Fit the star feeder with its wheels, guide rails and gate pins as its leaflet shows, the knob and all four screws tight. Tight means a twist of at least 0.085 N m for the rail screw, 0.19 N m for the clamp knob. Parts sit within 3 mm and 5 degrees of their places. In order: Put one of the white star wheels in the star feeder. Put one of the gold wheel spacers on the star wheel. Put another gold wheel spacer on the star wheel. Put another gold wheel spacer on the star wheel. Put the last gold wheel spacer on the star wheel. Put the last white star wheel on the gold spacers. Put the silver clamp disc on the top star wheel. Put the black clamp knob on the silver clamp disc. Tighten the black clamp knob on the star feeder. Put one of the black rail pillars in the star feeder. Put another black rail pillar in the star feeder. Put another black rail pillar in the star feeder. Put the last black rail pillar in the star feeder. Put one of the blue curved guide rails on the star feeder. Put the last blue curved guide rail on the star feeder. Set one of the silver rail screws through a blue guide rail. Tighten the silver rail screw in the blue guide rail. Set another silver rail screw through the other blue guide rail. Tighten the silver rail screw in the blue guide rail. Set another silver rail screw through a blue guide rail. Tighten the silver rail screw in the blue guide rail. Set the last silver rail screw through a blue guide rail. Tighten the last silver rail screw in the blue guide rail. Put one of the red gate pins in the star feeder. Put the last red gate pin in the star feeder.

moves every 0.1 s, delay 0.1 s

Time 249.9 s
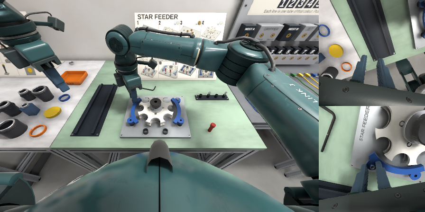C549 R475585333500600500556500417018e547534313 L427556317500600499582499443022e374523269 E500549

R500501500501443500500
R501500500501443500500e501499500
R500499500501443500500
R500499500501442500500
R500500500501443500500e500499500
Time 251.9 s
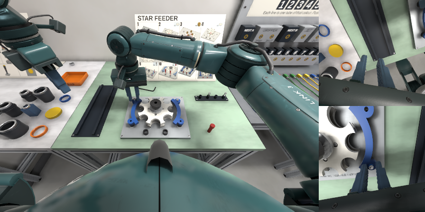C549 R476585333500600500403500475018e547536313 L427557317500600499582499443022e373524269 E500549

R500500500501468500500
R500500500500489500500
hold
hold
hold
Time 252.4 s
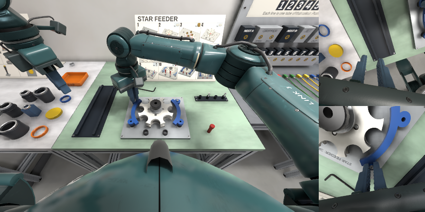C549 R476586333501600500428501431008e547537313 L427557317500600499582499443022e373524269 E500549

R500500500500524501500
R500500500499548501500e501496500
R500500500499556501500
R500500500499557500500
R500500500499557500500
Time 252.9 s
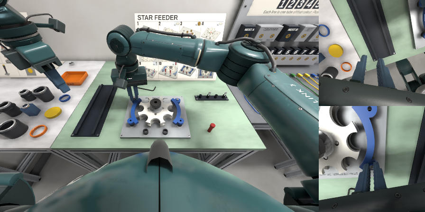C549 R476584333500600501400500492008e548534313 L427556317500600499582500443022e373523269 E500549

R499500500499557501500
R499500500499557501500e500499500
R499500500499557501500
R499500500499556501500
R498500500499557501500e499500500
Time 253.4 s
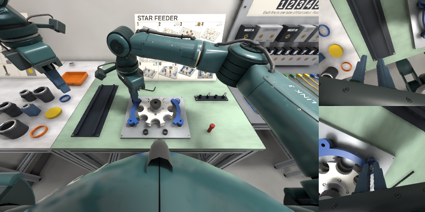C549 R476585333501600501447500585008e547535313 L427556317500600500582500443022e373523269 E500549

R498500500499557501500
R498500501499557501500e499499500
R498500501499557501500
R498500501500558501500e500499500
R498500502500557501500
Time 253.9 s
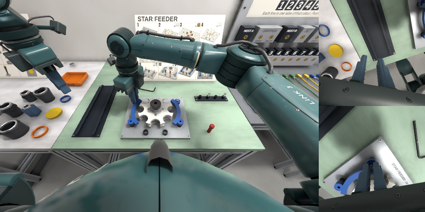C549 R476586333501600500551499586008e547536313 L427557317500600500582500443022e373524269 E500549

R498500502500557502500e501498500
R498500502500557502500
R499500502500557501500
R499500502500556501500
R499500502500557501500e500498500
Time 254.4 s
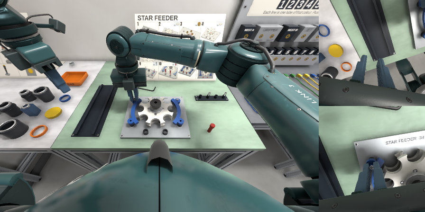C549 R476585333501600500600499494008e547535313 L427556317500600500582500443022e373523269 E500549

R499500502499557501500
R500500502499557501500
R500500502500557501500e502497500
R500500502500554500510
R500500502500534500500
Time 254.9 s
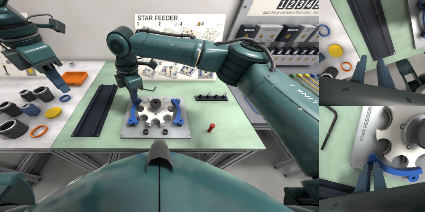C549 R476585333500600500542500409008e547535313 L427556317500600500582500443022e373523269 E500549

hold
hold
R500500500500496500500
R500500500500476500500
R500500500501454500500
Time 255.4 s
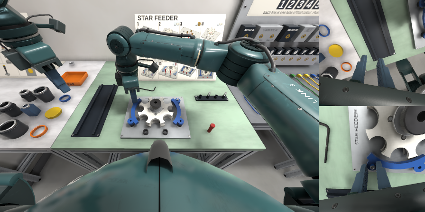C549 R476585333500600500531500405018e547534313 L427556317500600499582500443022e373523269 E500549

R500500500501445500500
R500500500501444500500e501499500
R500500500501443499500
R500500500501443499500
R500500500501443500500e501500500
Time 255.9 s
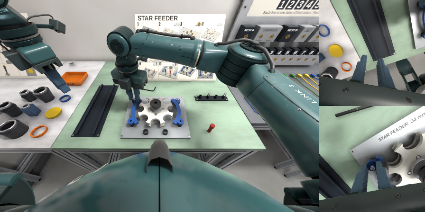C549 R476585333500600500598500479018e547535313 L427556317500600500582500443022e373523269 E500549

R500500500501443500500
R500500500501443500500
R500500500501443499500e499499500
R500500500501443499500
R500500500501443500500
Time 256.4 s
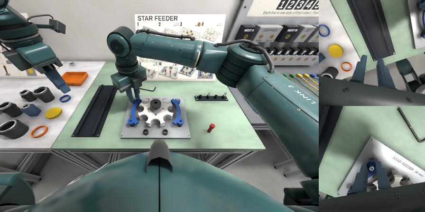C549 R476585333500600500563500578018e547536313 L427557317500600500582500443022e373524269 E500549

R500500500501444500500
R500500500501444500500e499496500
R500500499501443500500
R500500500502443500500
R500500500502443500500
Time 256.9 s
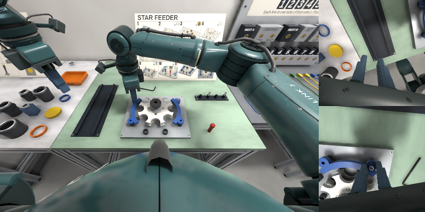C549 R476584333500600500461500592018e547535313 L427556317500600499582499443022e373523269 E500549

R500500500501443499500
R500500500501443499500e498498500
R500500500501443500500
R500500500501442500500
R500500500501443500500e500498500
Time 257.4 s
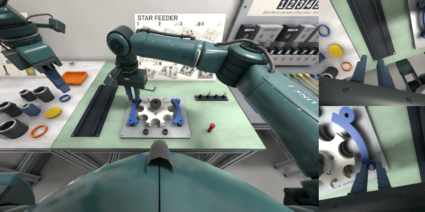C549 R476585333500600500400500507018e547535313 L427556317500600500582500443022e373523269 E500549

R500500500501443500500
R500500500502448500481
R500500500501468500500
R500500500500489500500
R500500500
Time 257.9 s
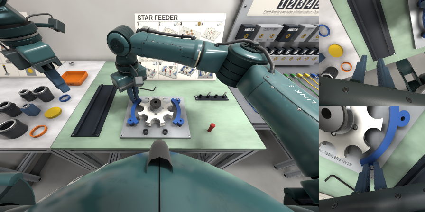C549 R476584333500600500428500431009e547535313 L427556317500600499582500443022e373523269 E500549

hold
hold
R500500500500524500500
R500500500499548500500e499497500
R500500500499556500500
R500500500499557500500
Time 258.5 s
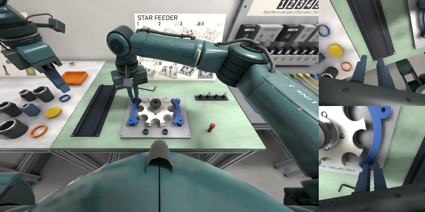C549 R476585333500600500404500472009e547535313 L427556317500600500582500443022e373523269 E500549

R500500500499556501500
R499500500499556501500e500499500
R499500500499557501500
R499500500499557501500
R499500500499556501500e500498500
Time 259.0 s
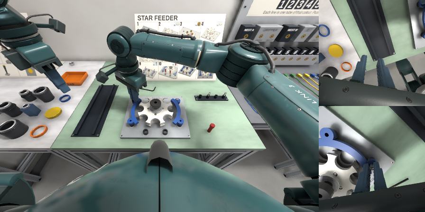C549 R476585333500600501430500572009e547535313 L427556317500600500582500443022e373523269 E500549

R498500500499557501500
R498500501499557501500
R498500501499558501500
R498500501499558501500e499500500
R498500501499557501500
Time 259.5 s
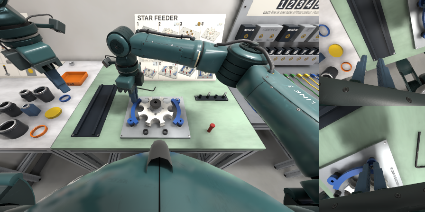C549 R476585333501600500531500595009e547536313 L427556317500600500582500443022e373523269 E500549

R498500502500557501500e500499500
R498500502500557501500
R498500502500558501500e500499500
R499500502500557501500
R499500502500556501500e502498499
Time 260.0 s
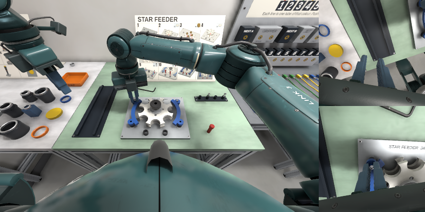C549 R476586333501600500599499516009e547537313 L427557317500600500582500443022e373524269 E500549

R499500502500557501500
R499500502500558501500
R500500502500557501500
R500500502500557501500e502497500
R500500502500553501510
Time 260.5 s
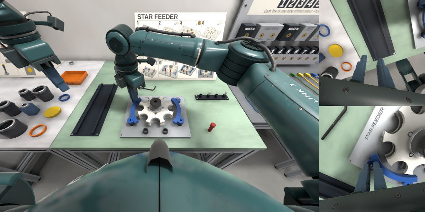C549 R476584333500600500560500420009e547534313 L427555317500600500582500443022e374523269 E500549

R500500502500532500509
R500500501500512500500
hold
R500500500500496500500
R500500500500475500500
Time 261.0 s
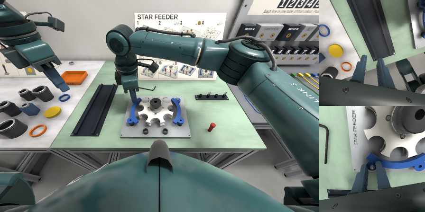C549 R476584333500600501524501403018e547534313 L427555317500600499582500443022e374523269 E500549

R500500500501454500500
R500500500501445500500e502499500
R500500500501443499500
R500500500501443499500
R500500500501442500500
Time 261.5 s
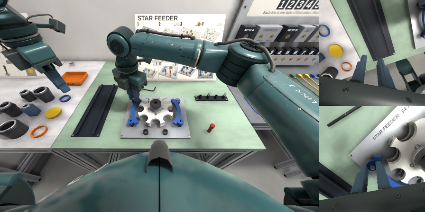C549 R476585333500600500591500458018e547535313 L427556317500600500582499443022e373523269 E500549

R500500500501443500500e501499500
R500500500501443499500
R500500500501443499500
R500500500501442500500e501500500
R500500500501443500500
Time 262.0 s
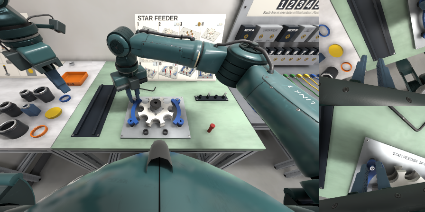C549 R476585333500600500579500562018e547536313 L427556317500600499582499443022e373523269 E500549

R500500500501444499500
R500500500501443499500e499499500
R500500500501442500500
R500500500501443500500
R500500500501443500500
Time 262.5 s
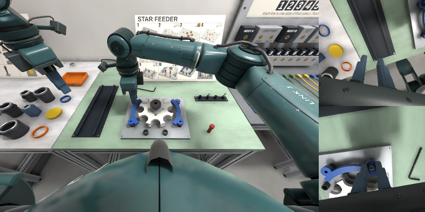C549 R476586333500600500482500598018e547536313 L427557317500600500582500443022e373524269 E500549

R500500500501443500500e499497500
R500500500502444499500
R500499501502443499500
R500499500501443500500
R500501500501442500500e502498500
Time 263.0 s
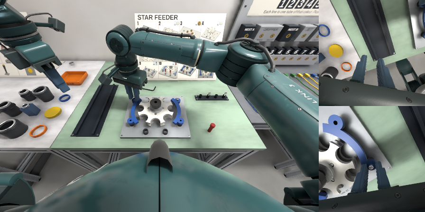C549 R476584333500600501404500529018e547535313 L427556317500600499582500443022e373523269 E500549

R500501500501443500500
R500500500501443499500
R500500500501448499482
R500500500501467500500
R500500500500488500500
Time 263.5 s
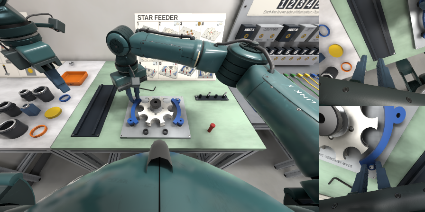C549 R476585333500600501425501434018e547535313 L427556317500600499582500443022e373523269 E500549

hold
hold
hold
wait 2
R500500500500524500500
R500500500499548501500e502496500
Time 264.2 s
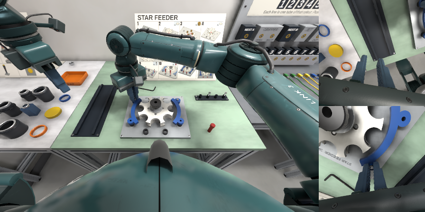C549 R476585333500600500428500431009e547535313 L427556317500600499582499443022e373523269 E500549

R500500500499556501500
R500500500499557500500
R500500499499556500500
R499500499499557501500
R499500499499557501500e500500500
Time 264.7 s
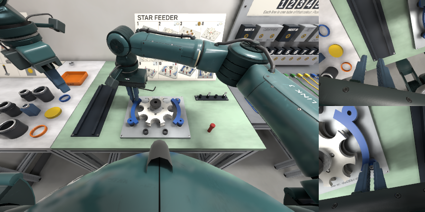C549 R476585333501600501403500525009e547535313 L427556317500600499582500443022e373523269 E500549

R499500500499556501500
R498500500499557501500e499499500
R498500500499557501500
R498500500499557501500
R498500501499556502500e501497500
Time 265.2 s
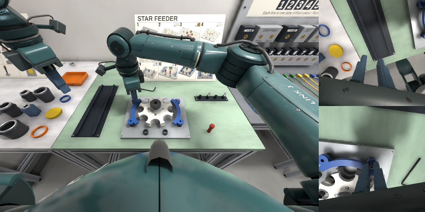C549 R476586333501600501478500598009e547536313 L427557317500600500582500443022e373524269 E500549

R498500501499557502500
R498500501500557501500
R498500502500557501500
R498500502500557501500
R498500502500557501500e499499500
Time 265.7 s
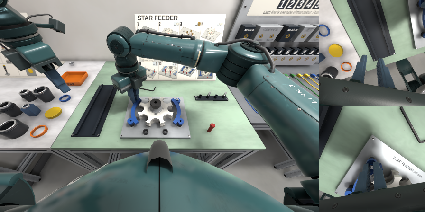C549 R476585333501600500576499565009e547535313 L427556317500600500582500443022e373523269 E500549

R498500502500557501500
R499500503500557501500
R499500503500558502500e502499500
R499500503500557501500
R500500503500557501500
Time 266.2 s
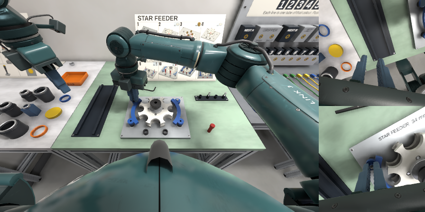C549 R476585333501600500593499462009e547535313 L427556317500600500582500443022e373523269 E500549

R500500502500558501500e502497500
R500500502500554501510
R500500502500533500509
R501500501500511500500
hold
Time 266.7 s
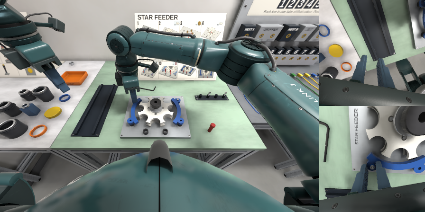C549 R476585333500600500525500403018e547534313 L427556317500600499582500443022e373523269 E500549

R500500500500496500500
R500500500500476500500
R500500500501454500500
R500500500501444499500e499500500
R500500500501443499500
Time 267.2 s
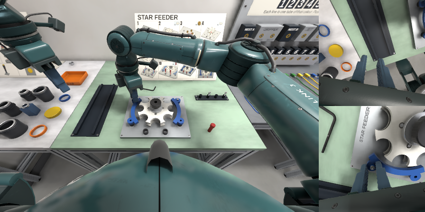C549 R476585333500600500556500417018e548535313 L427556317500600499582500443022e374523269 E500549

R500500500501443500500
R500500500501443500500e500498500
R500500500501443499500
R500499500501443499500
R500499500501443500500
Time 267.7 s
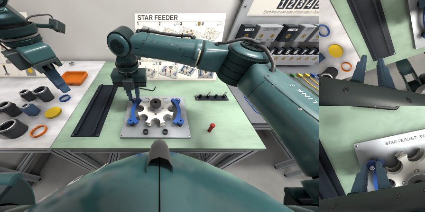C549 R476585333500600500599500512018e547535313 L427556317500600499582499443022e373523269 E500549

R500500500501444500500e501498500
R500501500501443499500
R500500500501443499500
R500500500501443500500
R500500500501443500500e501499500
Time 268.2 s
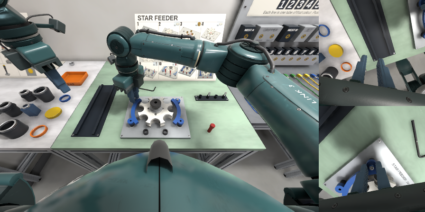C549 R476585333500600500535500594018e547535313 L427556317500600500582500443022e373523269 E500549

R500500500501443499500
R499500500501443499500
R500500500501443500500
R500500500501443500500e501499500
R500500500501444500500
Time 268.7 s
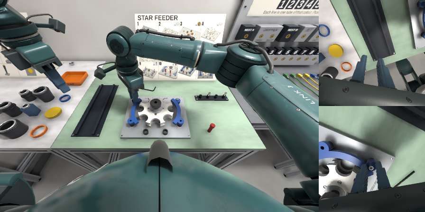C549 R476585333500600500433500574018e547536313 L427556317500600499582499443022e373523269 E500549

R500500500501444500500
R500500500501443500500e500497500
R500500500502443499500
R500499500502443500500
R500500500501447500482
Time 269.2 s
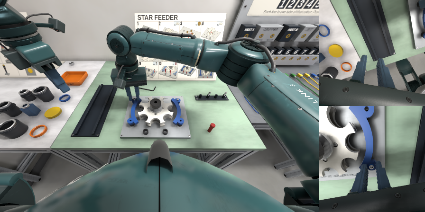C549 R476585333500600501403501475018e547535313 L427556317500600499582500443022e373523269 E500549

R500500500500467500500
R500500500
hold
hold
hold
R500500500500524500500
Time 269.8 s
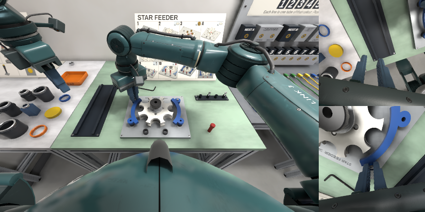C549 R476584333500600500428500431009e547536313 L427556317500600500582500443022e373523269 E500549

R500500500499548500500e499496500
R500500500499556500500
R500500500499557500500
R500500500499557501500
R499500500499557501500e500498500
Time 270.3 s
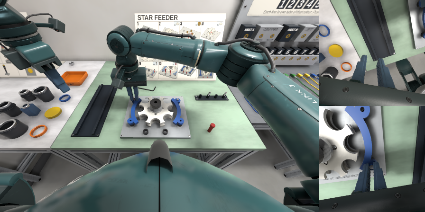C549 R476585333500600500400500504009e547535313 L427556317500600500582500443022e373523269 E500549

R499500500499557501500
R499500500499557501500
R499500500499557501500
R498500500499557501500e499499500
R498500501499557501500
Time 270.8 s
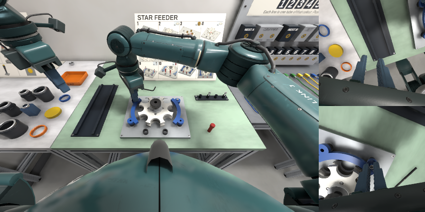C549 R476585333500600501457500590009e548535313 L427556317500600499582500443022e373523269 E500549

R498500501499557501500
R498500501499557501500e499500500
R498500501499557501500
R498500502500558501500
R498500502500557501500e499499500
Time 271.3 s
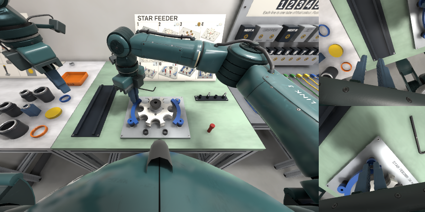C549 R476585333501600500560500580009e547536313 L427556317500600500582500443022e373523269 E500549

R498500502500557501500
R499500502500557501500
R499500502500557501500e501498500
R499500502500557501500
R499500502500557501500
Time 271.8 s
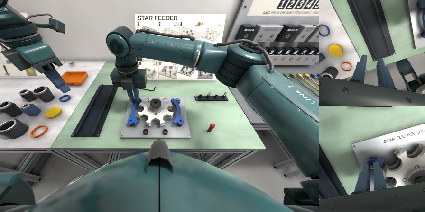C549 R476585333501600500599499484009e547535313 L427556317500600500582500443022e373523269 E500549

R500500502500557501500e502500500
R500500502500557501500
R500500502500554501510e502499500
R500500502500533501509
hold
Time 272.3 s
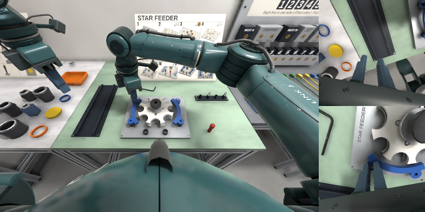C549 R476585333500600500533500406009e547535313 L427556317500600499582499443022e373523269 E500549

R500500500500502500500
R500500500500496500500
R500500500500476500500
R500500500501456499500
R500500500501447499500e501497499
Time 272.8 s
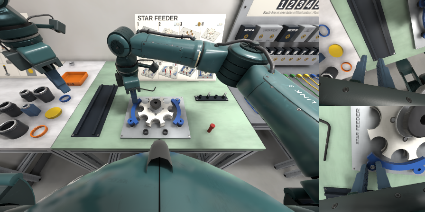C549 R476585333500600500538500407018e548535313 L427556317500600499582500443022e373523269 E500549

R500500500501446500500
R500499500501445500500
R500499500501445499500
R500500500501445499500e499497500
R500501500501445500500
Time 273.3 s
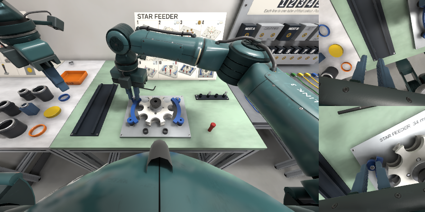C549 R476583333500600500599500485018e547534313 L427555317500600500582500443022e374523269 E500549

R500500500501446500500
R500500500501445499500
R500500500501445499500e498498500
R500500500501446500500
R500500500501446500500
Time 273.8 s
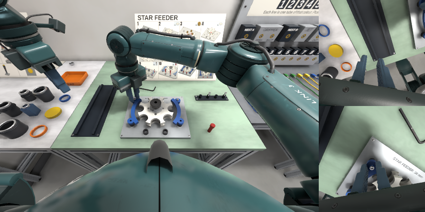C549 R476585333500600500562500579018e547535313 L427556317500600499582499443022e373523269 E500549

R500500500501446499500
R500500500501446499500e499499500
R500500500501445500500
R500500500501445500500
R500500500501446500500e500498500
